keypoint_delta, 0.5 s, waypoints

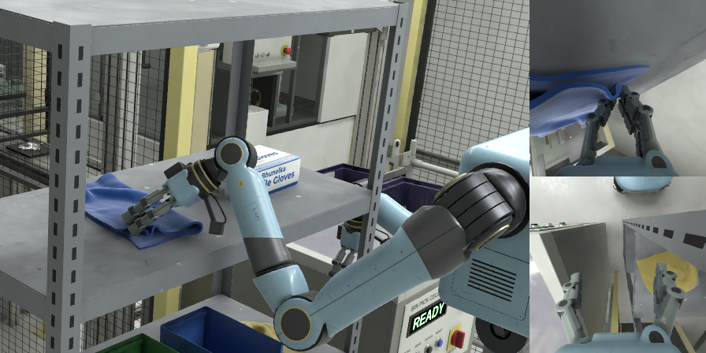R 302 905 2000, 0 100 0, -64 0 -77, 104. L -184 609 1510, -78 63 -6, -25 -39 -89, 4. Camera 2004, 3 31 95, 100 -10 0

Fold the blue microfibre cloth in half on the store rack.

R500500500 L503480494498500520497495512
